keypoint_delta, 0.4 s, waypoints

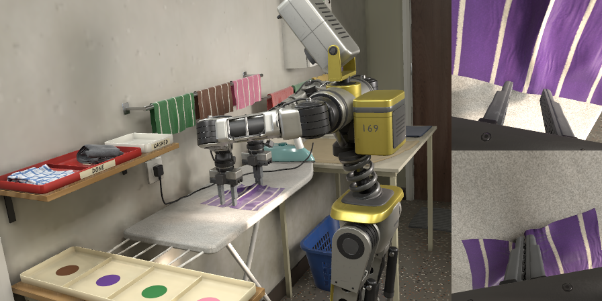R 69 605 1925, 1 100 0, 85 -1 -53, 2. L -52 610 1738, 0 100 0, 85 0 -53, 40. Base. Camera 1513, -2 24 97, 99 10 0

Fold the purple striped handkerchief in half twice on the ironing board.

R500497500496499502503499497 L500497501505499498497500503 B500500500
